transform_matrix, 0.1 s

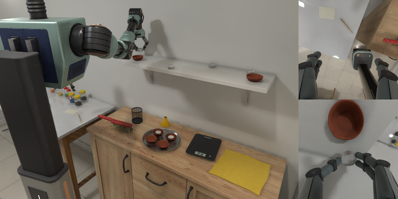R 729 -144 522, 33 4 -94, -13 99 0, 32, tips 0 -25 145, 12 25 146, -12 25 146. L 482 336 273, 0 0 -100, 0 -100 0, 126, tips 0 75 145, 12 -74 147, -12 -74 147. Base. Camera -648 -700 834, 85 31 -43, 33 -94 -2
right matrix: -0.937 -0.127 0.327 0.729 -0.119 0.992 0.045 -0.144 -0.330 0.003 -0.944 0.522; gripper: 0.032; thumb: 0.000 -0.025 0.145; index: 0.012 0.025 0.146; middle: -0.012 0.025 0.146
left matrix: 1.000 0.000 -0.003 0.482 0.000 -1.000 -0.002 0.336 -0.003 0.002 -1.000 0.273; gripper: 0.126; thumb: 0.000 0.075 0.145; index: 0.012 -0.074 0.147; middle: -0.012 -0.074 0.147
base: 0.000 0.000 0.000

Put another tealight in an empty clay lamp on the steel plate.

right matrix: -0.895 -0.213 0.392 0.713 -0.194 0.977 0.087 -0.150 -0.401 0.002 -0.916 0.526; gripper: 0.017; thumb: 0.000 -0.021 0.144; index: 0.012 0.020 0.146; middle: -0.012 0.022 0.146
left matrix: 1.000 0.000 -0.002 0.482 0.000 -1.000 0.000 0.336 -0.002 0.000 -1.000 0.273
